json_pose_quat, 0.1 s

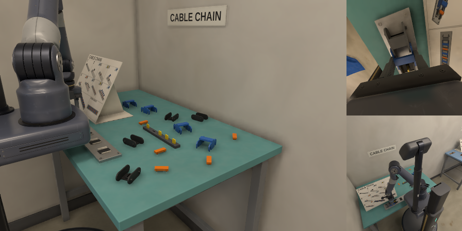R 207 322 35, 0 0 -100, 100 -1 0, 51. Base. Camera -74 -835 414, 57 75 -33, 80 -60 1
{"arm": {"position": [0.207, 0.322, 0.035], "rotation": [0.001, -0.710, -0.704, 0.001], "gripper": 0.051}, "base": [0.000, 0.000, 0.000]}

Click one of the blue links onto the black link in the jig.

{"arm": {"position": [0.207, 0.322, 0.037], "rotation": [0.001, -0.710, -0.704, 0.000], "gripper": 0.041}}
